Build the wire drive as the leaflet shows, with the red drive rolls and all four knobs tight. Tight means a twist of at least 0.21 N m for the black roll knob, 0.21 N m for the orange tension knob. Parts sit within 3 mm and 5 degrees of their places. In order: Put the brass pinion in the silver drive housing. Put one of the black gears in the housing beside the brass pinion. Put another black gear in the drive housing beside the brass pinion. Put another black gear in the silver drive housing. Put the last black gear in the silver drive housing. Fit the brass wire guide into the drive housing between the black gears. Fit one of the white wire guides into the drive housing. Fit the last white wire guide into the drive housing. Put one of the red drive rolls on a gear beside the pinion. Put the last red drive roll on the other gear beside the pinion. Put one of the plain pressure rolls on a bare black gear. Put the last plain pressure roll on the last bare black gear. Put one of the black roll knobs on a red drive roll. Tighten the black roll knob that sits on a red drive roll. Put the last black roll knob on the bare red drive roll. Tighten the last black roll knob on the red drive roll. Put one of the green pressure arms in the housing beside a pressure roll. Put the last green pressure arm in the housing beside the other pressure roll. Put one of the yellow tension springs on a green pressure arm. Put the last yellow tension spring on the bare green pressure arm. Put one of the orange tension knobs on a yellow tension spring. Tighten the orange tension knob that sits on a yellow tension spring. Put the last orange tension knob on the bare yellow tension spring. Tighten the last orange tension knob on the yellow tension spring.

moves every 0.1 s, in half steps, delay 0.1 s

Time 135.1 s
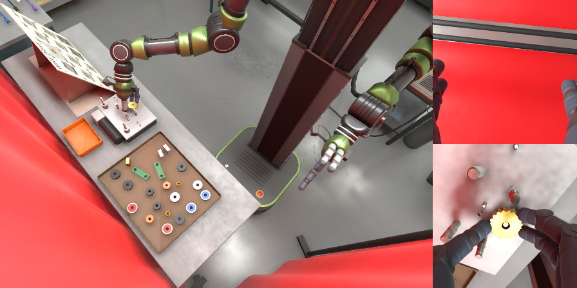C565 R435736401502600501519499598029t500476645i512522646m488522646e520661426 L578661303434493426495600495126t500575645i512426647m488426647e679631402

R502500501
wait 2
Rt500504499i500497500m500496499
Rt500501500i500499500m500499500
Rt500498500i500502500m500502500
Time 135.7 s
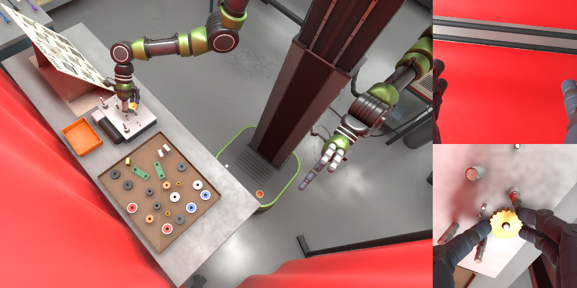C565 R435737401502600501519499598029t500476645i512523646m488523647e520661426 L578661303434493426495600495126t500575645i512426647m488426647e679631402

Rt500497500i500503500m500503500
Rt500497500m500503500
Ri500502500
Rm500502500
Rt500499500i500501500
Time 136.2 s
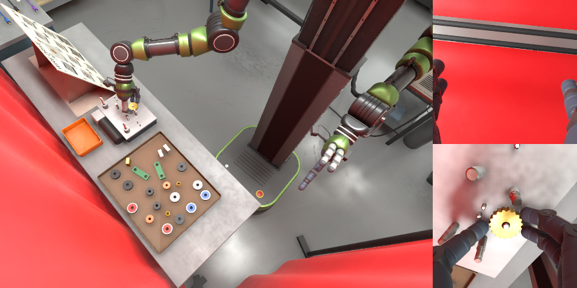C565 R435737401502600501519499598038t500472645i512527647m488527647e520661426 L578661303434493426495600495126t500575645i512426647m488426647e679631402

Ri500501500
Ri500501500
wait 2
R502486501
R502472501
R502452501
R502442501
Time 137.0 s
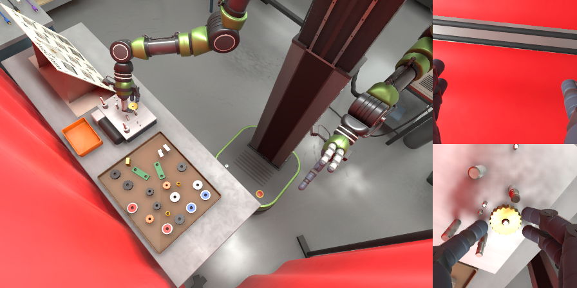C565 R435733401502600501519499598038t500472645i512527647m488527647e521661426 L578661303434493426495600495126t500575645i512426647m488426647e679631402

R502442501
R502454501
R501472498
hold
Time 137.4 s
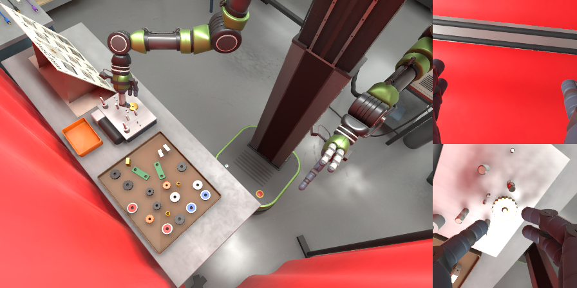C565 R435725401502600501519499598038t500472645i512527647m488527647e523661426 L578661303434493426495600495126t500575645i512426647m488426647e679631402

hold
R502498501
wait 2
R504500499 B501498500
R511500498 B502496500
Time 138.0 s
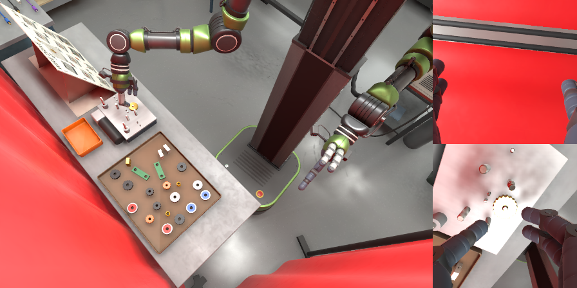C565 R435724401502600501519499598038t500472645i512527647m488527647e523661426 L578661303434493426495600495126t500575645i512426647m488426647e679631402

R516500497 B504493500
R522500497 B505491500
R525500494 B507489500
R530500494 B507488500
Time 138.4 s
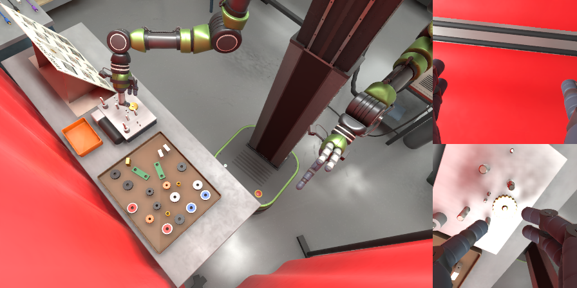C565 R435724402502600501519499598038t500472645i512527647m488527647e522662427 L575661304434493426495600495126t500575645i512426647m488426647e675631403

R534500493 B508487500
R537500492 B508487500
R537500492 B508488500
R532498493 B507489500
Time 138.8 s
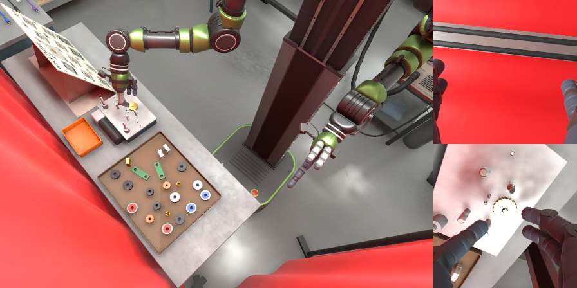C565 R434724401502600501519499598038t500472645i512527647m488527647e522663428 L568661305434493426495600495126t500575645i512426647m488426647e669631404

R529498496 B506490500
R522498497 B504492500
R518500498 B503495500
hold
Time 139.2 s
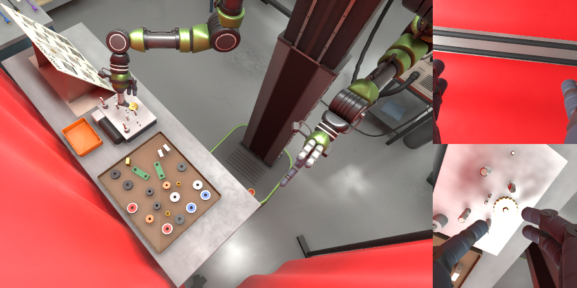C565 R434725402502600501519499598038t500472645i512527647m488527647e522663430 L564661306434493426495600495126t500575645i512426647m488426647e665631405

hold
hold
hold
hold
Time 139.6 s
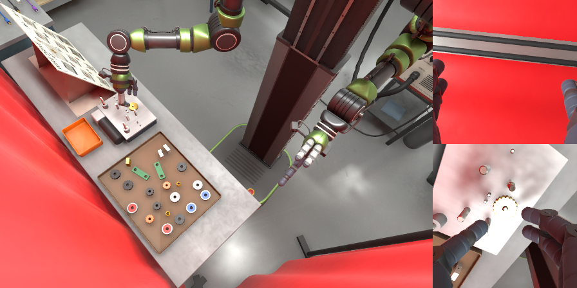C565 R435724401502600501519499598038t500472645i512527647m488527647e522663430 L564661306434493426495600495126t500575645i512426647m488426647e665631405

hold
hold
L500502500
Re500508500 L502506501e500508500
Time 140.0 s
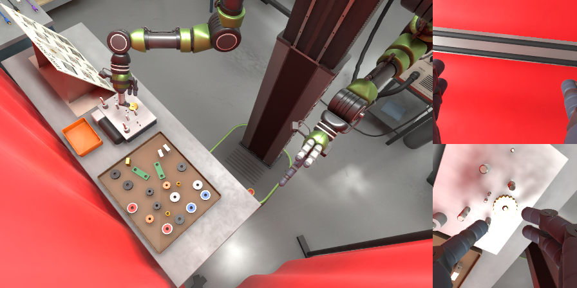C565 R435725401502600501519499598038t500472645i512527647m488527647e522663430 L564661306434493426495600495126t500575645i512426647m488426647e665631405

Re500514500 L503514499e500514500
R502496501e502522501 L502520501e500522500
Re502528501 L502526501e500528500
Re500534500 L500532500e500534500
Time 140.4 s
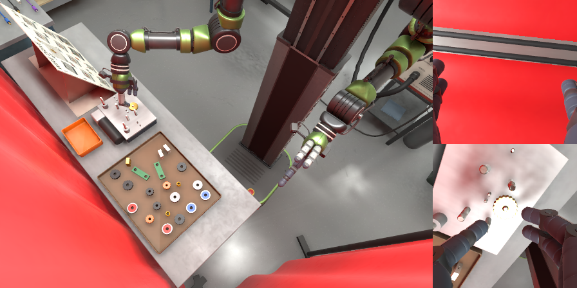C565 R435724401502600501519499598038t500472645i512527647m488527647e522666430 L564664306434493426495600495126t500575645i512426647m488426647e665634405

Re500540500 L500538500e500540500
Re498544499 L500542500e500544500
Re496548499 L502548501e500548500
Re494550500 L502550501e500550500
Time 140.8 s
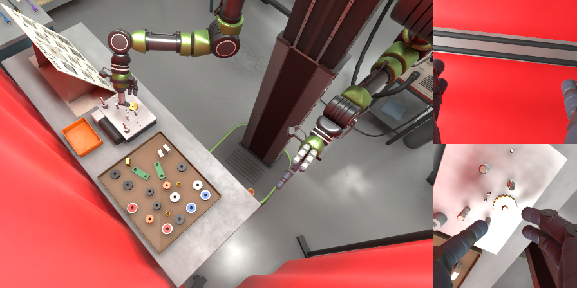C565 R435724401502600501519499598038t500472645i512527647m488527647e522674430 L564670306433493426495600495126t500575645i512426647m488426647e665641404

Re494552500 L502552501e500552500
Re492552499 L502554501e500554500
Re490552498 L502554501e500554500
Re490552498 L500554500e500554500
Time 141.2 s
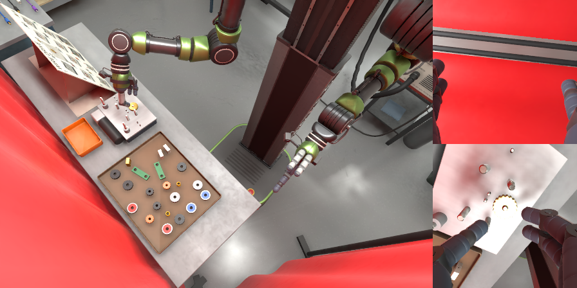C565 R435724401502600501519499598038t500472645i512527647m488527647e521683430 L564680306434493426495600495126t500575645i512426647m488426647e665650405

Re488552498 L500552500e500552500
Re488550498 L500550500e500552500
Re486548497 L502546501e500548500
Re486544497 L502542501e499544502
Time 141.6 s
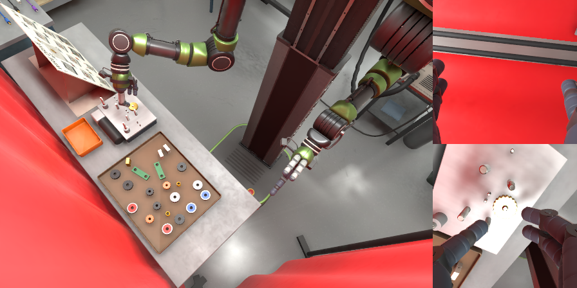C565 R435724401502600501519499598038t500472645i512527647m488527647e519691429 L564689306433493426495600495126t500575645i512426647m488426647e665659404

R501500498e488538498 L502536501e499538502
R500502500e490532498 L501532498e500534500
Re492524499 L500526500e500526500
L500520500e500520500
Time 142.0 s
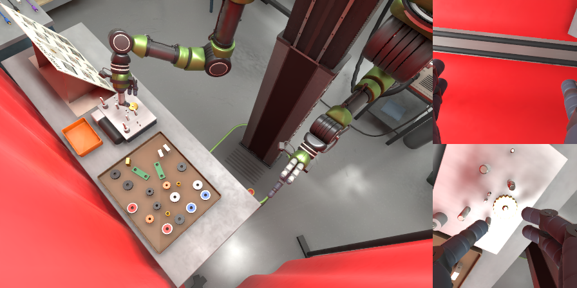C565 R435724401502600501519499598038t500472645i512527647m488527647e517697429 L564695306434493426495600495126t500575645i512426647m488426647e665665405

L502514501e500512500
hold
hold
hold
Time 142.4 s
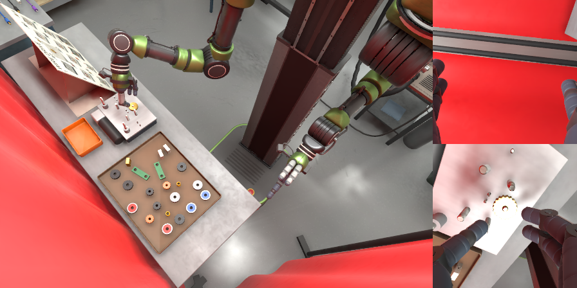C565 R435724401502600501519499598038t500472645i512527647m488527647e517699429 L564697306434493426495600495126t500575645i512426647m488426647e665667405

R503478491t500498500i500502500m500502500
R502460477
R503458439
R505476404500502500500
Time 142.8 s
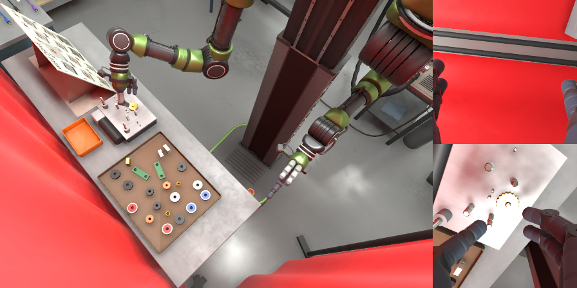C565 R435719398502600501519499598041t500470646i512528647m488529647e515698428 L564697306434493426495600495126t500575645i512426647m488426647e665667405

R507492377
R507500369499504502500
R506502366
R508504367499504502500
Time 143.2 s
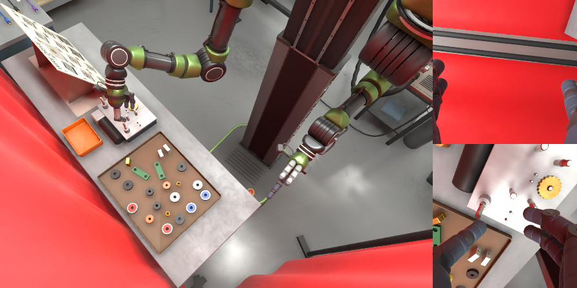C565 R436719376502600502521498598042t500470646i512529647m488529647e511697423 L564697306434493426495600495126t500575645i512426647m488426647e665667404

R506502366
R505502368499504502500
R505502368
R507502369
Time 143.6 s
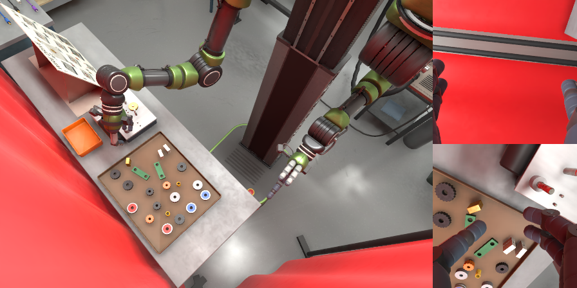C565 R436719353501600502523498597042t500470646i512529647m488529647e506695414 L564697306434493426495600495126t500575645i512426647m488426647e665667404

R507502369497502501500
R506506372
R506518385497504501500
R506534402
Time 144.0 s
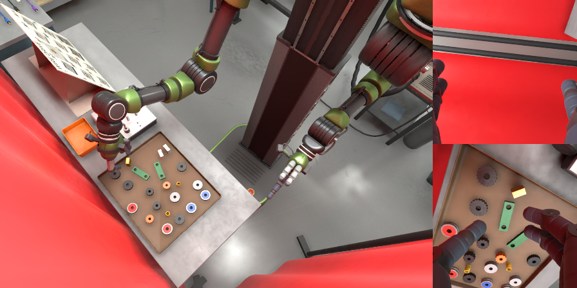C565 R437721330501600502524498597042t500470646i512529647m488529647e501691403 L564697306434493426495600495126t500575645i512426647m488426647e665667404

R506552432
R504562459 L501498503
R502562484499500502500
R499554496
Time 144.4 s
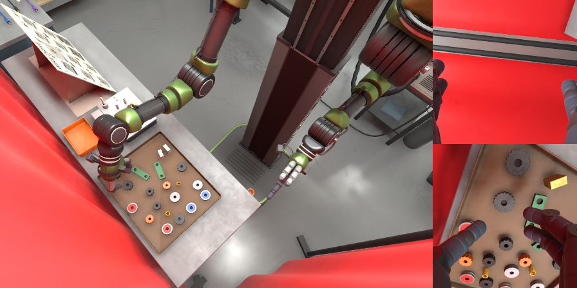C565 R438731321501600502525498597042t500470646i512529647m488529647e500689399 L564697306434493426495600495126t500575645i512426647m488426647e665667404

R500536500
R501518503
hold
hold
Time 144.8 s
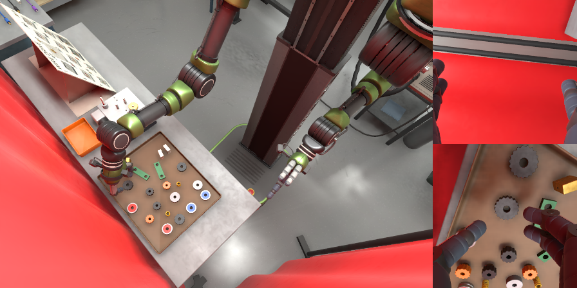C565 R438735320500600502525498597042t500470646i512529647m488529647e501689399 L564697306434493426495600495126t500575645i512426647m488426647e665667404

hold
R501518503
R501536504500502500500
R502554505
R501552504
